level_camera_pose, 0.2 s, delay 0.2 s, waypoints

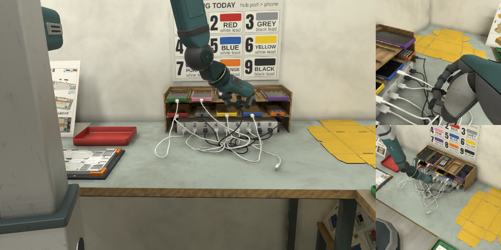R 150 229 929, 4 84 54, 99 3 -13, 0, tips 17 36 106, 20 55 109, 6 45 63. Base. Camera 1178, -1 29 96, 100 3 0
R538557482504584554599503487000t500500500i500500500m500500500 B500500500

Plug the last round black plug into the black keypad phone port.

R537557483504584554599503488000t502510495i501491494m500499500 B525500500
